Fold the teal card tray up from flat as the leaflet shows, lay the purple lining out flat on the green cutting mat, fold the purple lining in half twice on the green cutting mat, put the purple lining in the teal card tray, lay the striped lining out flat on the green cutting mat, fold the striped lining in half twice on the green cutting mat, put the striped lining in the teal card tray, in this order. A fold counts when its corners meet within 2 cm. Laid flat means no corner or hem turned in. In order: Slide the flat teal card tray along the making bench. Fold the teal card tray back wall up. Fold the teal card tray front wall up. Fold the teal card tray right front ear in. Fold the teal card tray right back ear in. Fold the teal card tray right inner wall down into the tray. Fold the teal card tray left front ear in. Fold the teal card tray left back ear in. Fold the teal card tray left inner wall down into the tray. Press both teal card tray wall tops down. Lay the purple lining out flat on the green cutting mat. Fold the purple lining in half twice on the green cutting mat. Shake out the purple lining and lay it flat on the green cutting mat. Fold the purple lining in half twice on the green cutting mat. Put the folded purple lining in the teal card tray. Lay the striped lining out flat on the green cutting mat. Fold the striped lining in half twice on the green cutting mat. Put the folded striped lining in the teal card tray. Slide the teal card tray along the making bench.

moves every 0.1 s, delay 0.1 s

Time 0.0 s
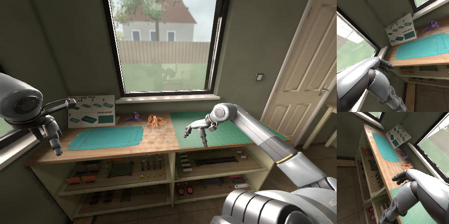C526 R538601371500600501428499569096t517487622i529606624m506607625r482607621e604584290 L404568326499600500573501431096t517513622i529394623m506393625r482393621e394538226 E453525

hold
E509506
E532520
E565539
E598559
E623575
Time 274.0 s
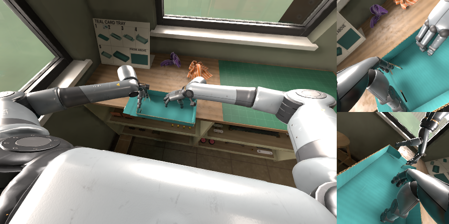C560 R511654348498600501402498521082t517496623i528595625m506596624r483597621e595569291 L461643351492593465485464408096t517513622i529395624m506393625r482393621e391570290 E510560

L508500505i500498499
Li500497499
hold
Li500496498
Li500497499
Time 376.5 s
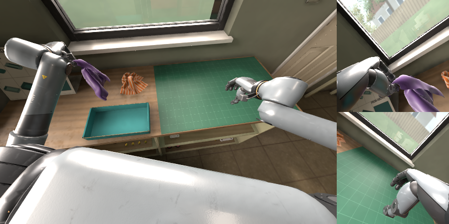C560 R576607332497599516498484599057t517510624i527583624m506583625r484584621e630548228 L386587369487592537531539413000t516467624i524450625m506451625r487452621e390596251 E510560

R500498497504497501500 L510463489508505502500
R500497497504497501500 L510464488508505502500
R500497497504497501500 L511464489508505502500
R500498497504497501500 L512464490508505502500
R500498498504497501500 L514466491508506502500
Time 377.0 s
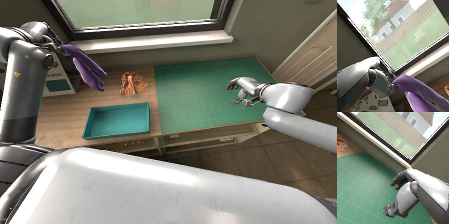C560 R575606331495597523493477597057t517510624i527583624m506583625r484584621e629542224 L392566363487585551520553418000t516467624i524450625m506451625r487452621e388594249 E510560

R500498498504497501500 L517469492507506501500
R500497497504497501500 L521473493506506501500
R499497497504497501500 L526479494504507501500e497495503
R499498497504498501500 L530484495503508500500
R500498497504497501500 L533488497502509500500
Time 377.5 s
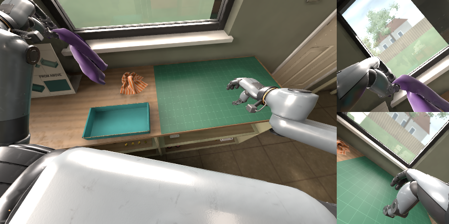C560 R575604330492595530488469594057t517510624i527583624m506583625r484584621e628536221 L402550359492578562509563423000t516467624i524450625m506451625r487452621e387592251 E510560

R500498498503497501500e497494496 L537491498502509500500
R499498498503497501500e499500495 L537493499502509500500e496494507
R500498498503498501500e499501495 L529494499501507500500e489482496
R500498498503498500500 L521495499501505500500e474451473
R499499498502498500500e500502496 L520497499501505499500e469430463
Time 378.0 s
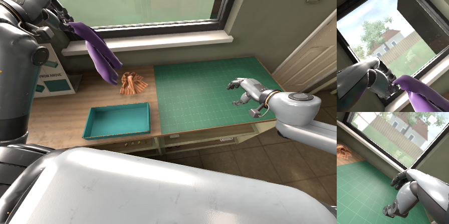C560 R575603328489593535484463592057t517510624i527583624m506583625r484584621e627533219 L421545358501576565497565424000t516467624i524450625m506451625r487452621e384587253 E510560

R499498497502498501500e500503495 L526497498502506499500e478426470
R500499497503498501500 L533496499502508500500e488430482
R500498498504498501500 L540496501501509500500e495440495
R500499498504497501500 L542497501501509499500e499457506
R500498498504497501500 L540498500501508499500e501471513
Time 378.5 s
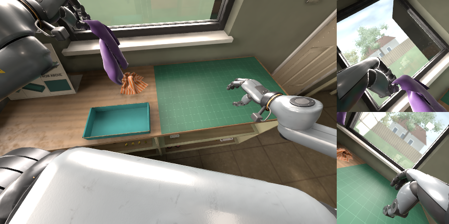C560 R574602328487591540481458589057t517510624i527583624m506583625r484584621e627537215 L437543358509574566488567427000t516467624i524450625m506451625r487452621e374550241 E510560

R500498497504497501500 L538499500501507500500
R499497497504497500500 L538500501500507500500
R499498497504497501500 L539501501500507500500
R500498498504497501500 L540501501500506500500
R500498498504497501500 L541500501500506500500
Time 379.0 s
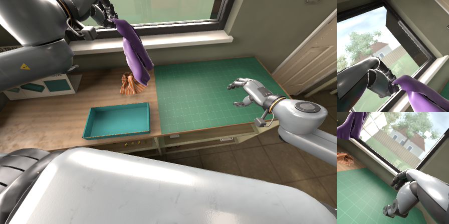C560 R574601326483587546477451584057t517510624i527583624m506583625r484584621e627546209 L459543358519574565479568430000t516467624i524450625m506451625r487452621e376537252 E510560

R500498497504497501500 L541500501500506500500
R500498497504497501500 L540501501501507500500
R499498497504497501500 L539501501501507500500
R499498497504497501500 L539501501500507499500
R499498497503497501500 L540501501500506499500
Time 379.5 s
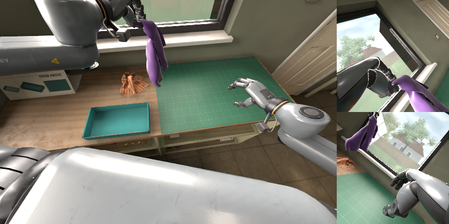C560 R574599325479583552473444578057t517510624i527583624m506583625r484584621e625558202 L483543359527573562469568433000t516467624i524450625m506451625r487452621e386520269 E510560

R500498497503497501500 L540501501500506500500e523479524
R500498498504497501500 L539501501500506500500
R500498498504498501500 L537501501500507500500
R500498498504498501500 L534500501500507500500
R500498497504497501500 L531500500500506500500
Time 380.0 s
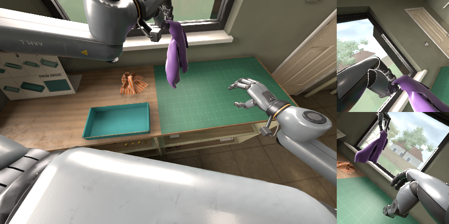C560 R573598324475579556470438573057t517510624i527583624m506583625r484584621e622566198 L504544360534574558462567437000t516467624i524451625m506451625r487452621e399510281 E510560

R500498498 L527500500501504499500
R500498498502499500500 L523501500501503499500
R499499499 L516500501500502500500
L508500500
R499500500500499500500
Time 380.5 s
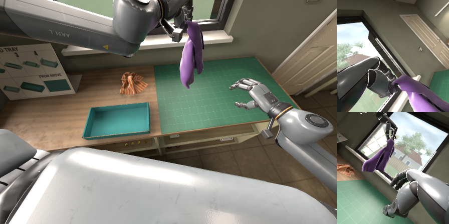C560 R573598323473576559468435569057t517510624i527583624m506583625r484584621e620569196 L516544360537574557458568439000t516467624i524451625m506451625r487452621e406507286 E510560

hold
hold
hold
hold
hold
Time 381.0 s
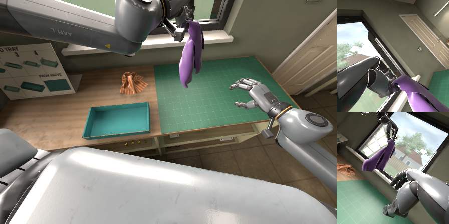C560 R573598323472576559468435569057t517510624i527583624m506583625r484584621e620569196 L517544360537573557458568440000t516467624i524451625m506451625r487452621e407507286 E510560

hold
hold
hold
hold
hold
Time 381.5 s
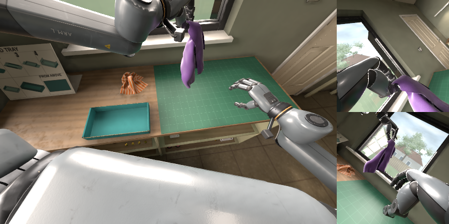C560 R573598323472576559468435569057t517510624i527583624m506583625r484584621e620569196 L517544360537574557458568440000t516467624i524451625m506451625r487452621e407507286 E510560

hold
hold
hold
hold
hold
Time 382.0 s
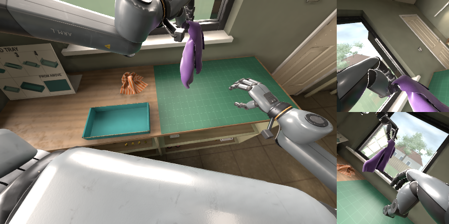C560 R573598323472576559468435569057t517510624i527583624m506583625r484584621e620569196 L517544360537574557458568440000t516467624i524451625m506451625r487452621e407507286 E510560

hold
hold
hold
hold
hold
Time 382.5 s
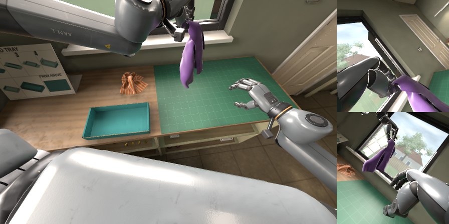C560 R573598323472576559468435569057t517510624i527583624m506583625r484584621e620569196 L517544360537574557458568440000t516467624i524451625m506451625r487452621e407507286 E510560

hold
hold
hold
hold
R500500502498499501500t500504500i500496500m500496500r500496500
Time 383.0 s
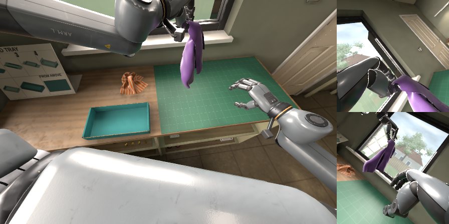C560 R573598323472576559468435569057t517510624i527583624m506583625r484584621e620569196 L517544360537574557458568440000t516467624i524451625m506451625r487452621e407507286 E510560

R500500505496498503500t500510500i499495500m500490500r501491500
R500501508494496504500t500505500i500495500m500495500r500495500
R500501509493494505500t500504500i500495500m500495500r500495500
R500501510491492506500t500503500i500495500m500497500r500496500
R500501511489492507500
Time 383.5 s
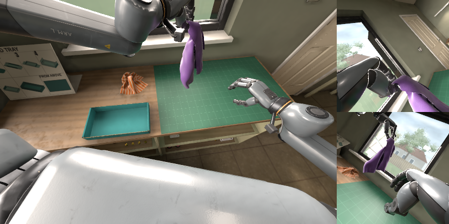C560 R573598326465579550467439572044t517516624i526578624m506576625r485577621e624564202 L517544360537573557458568440000t516467624i524451625m506451625r487452621e407507286 E510560

R501501512489492508500t500501500i500499500m500499500
R501501513489492508500t501507499i500496500m500497499
R500501513489491507500t500501500i500499500m500499500e506492531
R501501513489491507500t500506499i500497500m500498500
R501501513489492507500t500498500i500501500m500501500
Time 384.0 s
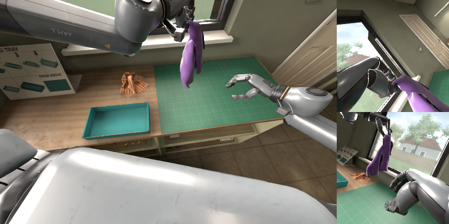C560 R572599331447581526462450578034t517522623i526572624m506572624r485573621e629556219 L517544360537573557458568440000t516467624i524451625m506451625r487452621e407507286 E510560

R500501513489492507500m500501500
R499502513489492507500
R499502513489492507500
R498502514489492507500
R497502514489492508500
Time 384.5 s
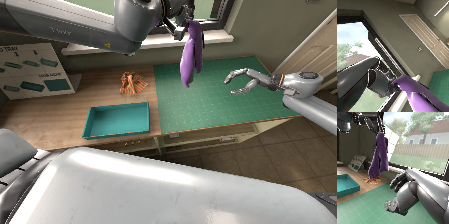C560 R572599338433574498455462581036t517520623i526573624m506573624r485573621e628561239 L517544360537573557458568440000t516467624i524451625m506451625r487452621e406507286 E510560

R496502514489492508500
R494502515488493507500
R491502516488494507500
R489502517487495508500
R488502517487496508500
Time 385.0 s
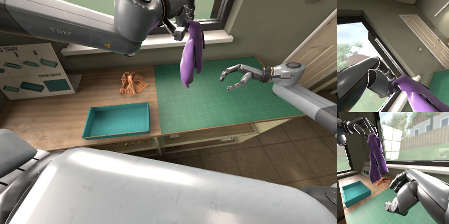C560 R568600345425560473449473582036t517520623i526573624m506573624r485573621e622568257 L517544360537574557458568440000t516467624i524451625m506451625r487452621e406507286 E510560

R487501517487496507500
R486501516487496507500
R486501517487496508500
R486502517487496508500
R486502516487496508500
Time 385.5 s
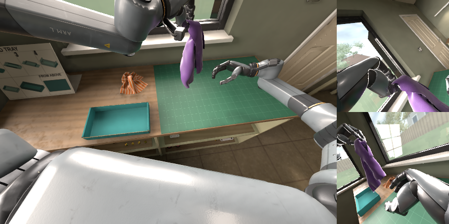C560 R562600353421541455446485583036t517520623i526573624m506573624r485573621e614572270 L517544360537574557458568440000t516467624i524451625m506451625r487452621e407507286 E510560

R486503515488496507500
R487502515488496507500
R488501514488497507500
R489502512489497506500
R490505509491498505500
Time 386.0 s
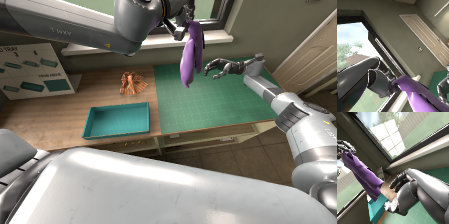C560 R555600361420517442441497581036t517520623i526573624m506573624r485573621e597577286 L517544360537574557458568439000t516467624i524451625m506451625r487452621e407507286 E510560

R492502507495498503500
R496498504
hold
hold
hold
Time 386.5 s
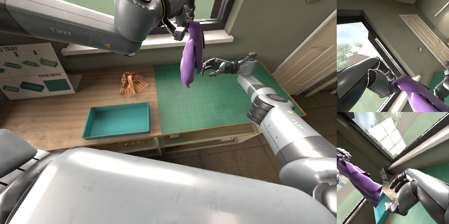C560 R552600364421508439439500579036t517520623i526573624m506573624r485573621e580579294 L517544360537574556458568439000t516467624i524451625m506451625r487452621e407507286 E510560

hold
hold
hold
hold
R500500500
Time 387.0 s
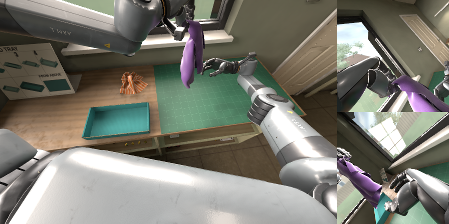C560 R551600364421509439439500579036t517520623i526573624m506573624r485573621e580579294 L517544360537574556458568439000t516467624i524451625m506451625r487452621e407507286 E510560

hold
hold
hold
hold
hold
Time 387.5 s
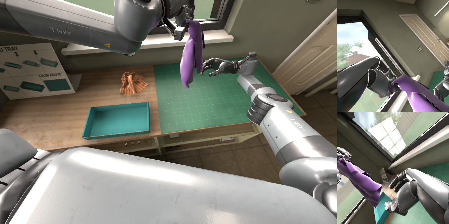C560 R551600364421509439439500579036t517520623i526573624m506573624r485573621e580579294 L517544360537574557458568439000t516467624i524451625m506451625r487452621e407507286 E510560

hold
hold
hold
hold
hold
R498505498499501501500e511503494
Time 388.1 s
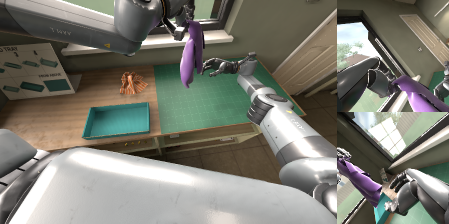C560 R551600364421509439439500579036t517520623i526573624m506573624r485573621e580579294 L517544360537574557458568440000t516467624i524451625m506451625r487452621e407507286 E510560

R496507496499502502500
R496507494499503502500
R495508492499504502500
R493511490498505503500
R491513489498506504500
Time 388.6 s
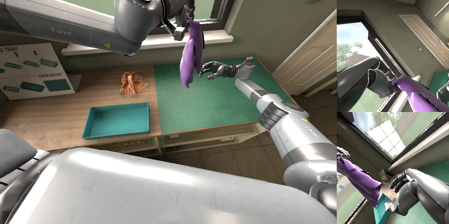C560 R549604362419505442442500581036t517520623i526573624m506573624r485573621e590581287 L517544360537574556458568440000t516467624i524451625m506451625r487452621e406507286 E510560

R490514488497507504500
R490514488497506504500
R490513488498506504500
R489511488498506504500
R488509487498506504500
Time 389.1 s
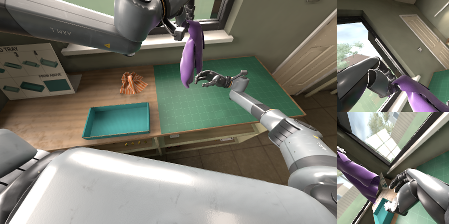C560 R543610356413497451451500587036t517520623i526573624m506573624r485573621e599589275 L517544360537574556458568440000t516467624i524451625m506451625r487452621e406507286 E510560

R486507487498505504500
R485505487498505504500
R484504487498505504500
R484503488498505504500
R485502489498504504500
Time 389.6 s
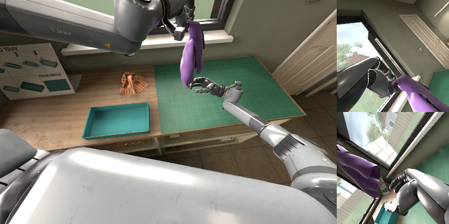C560 R536614349409489461460500592036t517520623i526573624m506573624r485573621e603595264 L517544360537574556458568440000t516467624i524451625m506451625r487452621e406507286 E510560

R487498490499504503500
R489494492499503502500
R491490494
R493486496
R495485498500500501500e503500495
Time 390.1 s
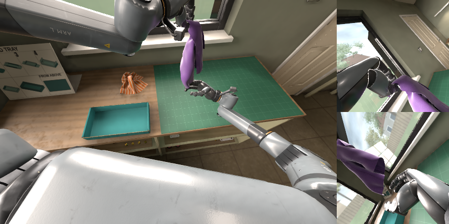C560 R529612345407483466466501594036t517520623i526573624m506573624r485573621e604598258 L517544360537573557458568440000t516467624i524451625m506451625r487452621e407507286 E510560

R497486498
R498488499
R498490499
hold
R500499500
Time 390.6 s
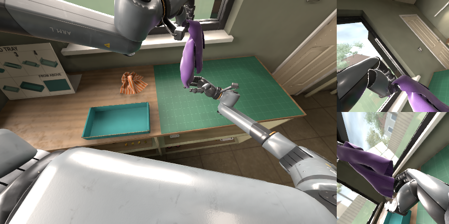C560 R527604344407483466466500594036t517520623i526573624m506573624r485573621e606597256 L517544360537574556458568440000t516467624i524451625m506451625r487452621e407507286 E510560

hold
hold
R500498500t500502500i500498500m500497500r500497500
R500497500t500504500i500496500m500495500r500494500
Ri500496500m500495500
Rt500504500i500496500m500495500r501494500
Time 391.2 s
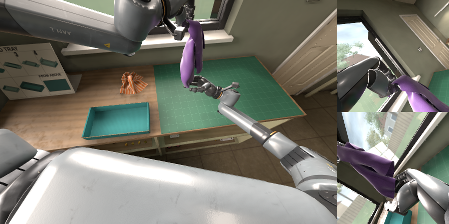C560 R527603344407483466466500594033t517522623i526571624m506571625r485571621e607597256 L517544360537574557458568440000t516467624i524451625m506451625r487452621e406507286 E510560

Rt499503500i500496500m500495500r501494500
Rt499503500i500496500m500495500r501494500
Rt500503500i500496500m500495500r501494500
Rt500504500i500496500m500495500r501494500
Rt500504500i500496500m500495500r501494500
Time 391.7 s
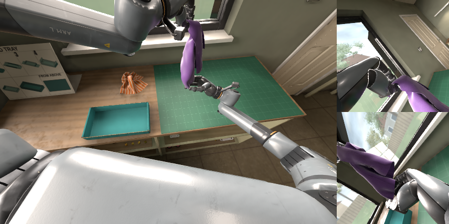C560 R527603344407483466466500594021t517527623i525565625m506563625r486561621e607597256 L517544360537574557458568440000t516467624i524451625m506451625r487452621e406507286 E510560

Rt500504500i500496500m500495500r501494500
Rt500504500i500495500m500495500r501494499
Rt500504500i500495500m500495500r501494499
Rt500504500i500495500m500495500r501494500
Rt500504500i500495500m500495500
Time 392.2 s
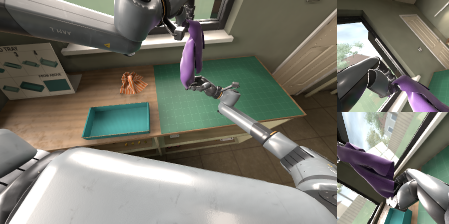C560 R527603344407483466466500594008t517532623i525559625m506555625r487552621e607597256 L517544360537574557458568440000t516467624i524451625m506451625r487452621e406507286 E510560

Rt500504500i500495500m500495500
Rt500504500i499495500m500495500
Rt500504500i499494499
Rt500506500i499494499
Rt500507500
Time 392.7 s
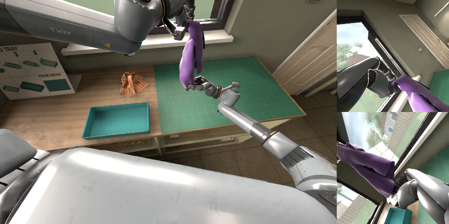C560 R527603344407483466466500594000t517535624i524552625m506549626r487548621e607597256 L517544360537574557458568440000t516467624i524451625m506451625r487452621e406507286 E510560

Rt501512496i499494497m500495497
Rt503523491i499486495m500492496
Rt505533485i498481492m500489494
hold
hold
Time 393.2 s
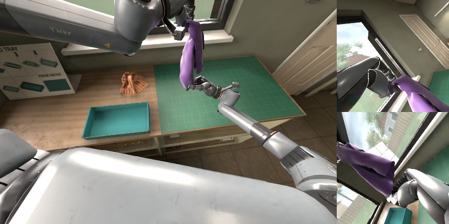C560 R527603344407483466466500594000t516538624i524549624m506548625r487548621e607597256 L517544360537574557458568440000t516467624i524451625m506451625r487452621e406507286 E510560

hold
hold
hold
hold
hold
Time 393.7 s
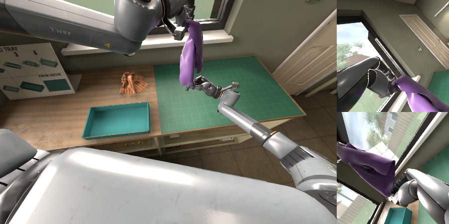C560 R527603344407483466466500594000t514541623i524548624m506545624r487548621e607597256 L517544360537574557458568440000t516467624i524451625m506451625r487452621e406507286 E510560

hold
hold
hold
hold
R499499500e506491503
Re512481508
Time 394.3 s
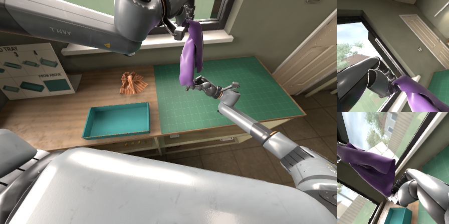C560 R527603344407483466466500594000t514541623i524548624m506545624r487548621e607597256 L517544360537574557458568440000t516467624i524451625m506451625r487452621e406507286 E510560

Re514476510
Re513475511
Re511473512
R500500499e509473513
Re507473514
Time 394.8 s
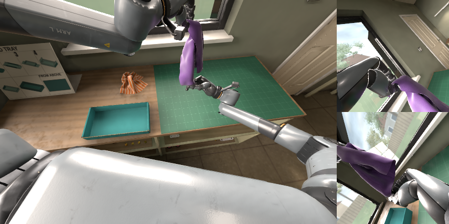C560 R527603344407482466466500594000t514541623i524548624m506545624r487548621e614582263 L517544360537573557458568440000t516467624i524451625m506451625r487452621e406507286 E510560

Re505473515
Re503473515
R500500500e500473516
Re498472517
Re496472518
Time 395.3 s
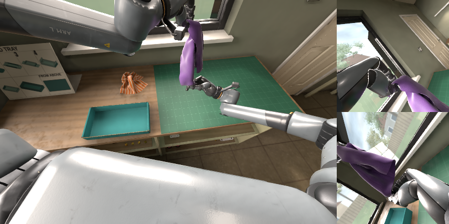C560 R527603344407482466466500594000t514541623i524548624m506545624r487548621e615571270 L517544360537573557458568440000t516467624i524451625m506451625r487452621e406507286 E510560

Re494473518
Re492473518
R500499500500500499500e492476515
R503496500501501497500
R506493499503501495500
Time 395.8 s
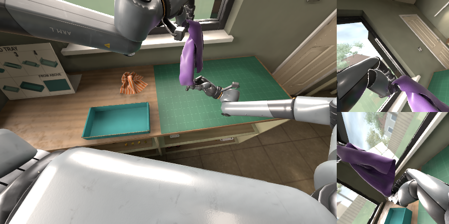C560 R527603344407483467466500594000t514541623i524548624m506545624r487548621e612557279 L517544360537574557458568439000t516467624i524451625m506451625r487452621e407507286 E510560

R509491499505502493500
R512488499507503490500
R513487499507504488500t507527487
R514487499507505486500
R514487500506505486500
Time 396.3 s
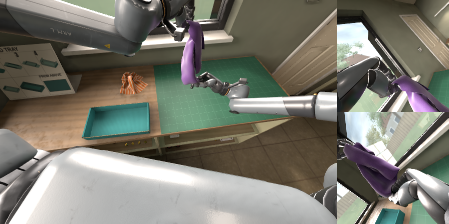C560 R533599344404503472472496596000t514542623i524549624m506545624r487548621e618545272 L517544360537574556458568440000t516467624i524451625m506451625r487452621e406507286 E510560

R515487500506505486500
R515488499507505486500
R514488499507505486500
R514487499507506486500
R514486500507506486500
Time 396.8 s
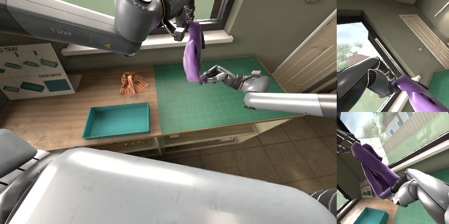C560 R540594344406529482479491597000t513542623i524548624m506545624r487548621e622537262 L517544360537574556458568440000t516467624i524451625m506451625r487452621e406507286 E510560

R498501500500500500500
hold
hold
hold
hold
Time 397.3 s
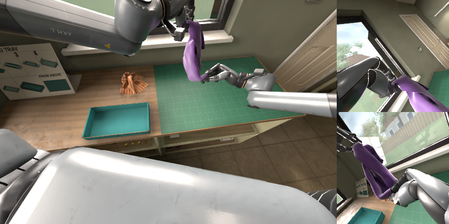C560 R541593344407532485480490598000t513543623i524548624m506546624r487548621e623536260 L517544360537574556458568439000t516467624i524451625m506451625r487452621e407507286 E510560

hold
R500500500
hold
hold
hold
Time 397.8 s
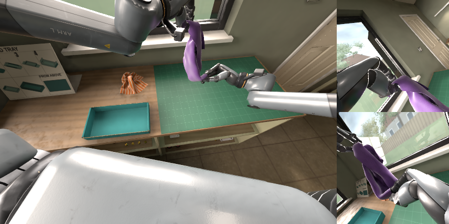C560 R541593344407532484480490597000t513543623i524548624m506546624r487548621e623536260 L517544360537574556458568439000t516467624i524451625m506451625r487452621e407507286 E510560

hold
hold
hold
hold
hold
